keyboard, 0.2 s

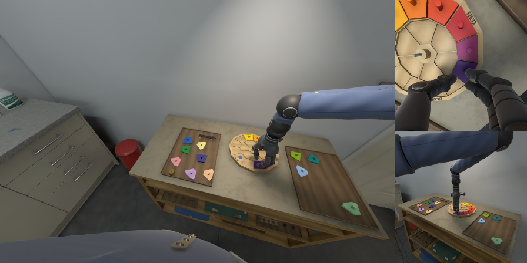R 344 636 415, 0 100 1, 35 1 -94, 18, tips 0 -21 177, 15 19 178, -15 20 179. Base. Camera 707, 0 70 71, 100 1 0

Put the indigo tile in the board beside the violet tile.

> a18 r9 w4 e6 x1
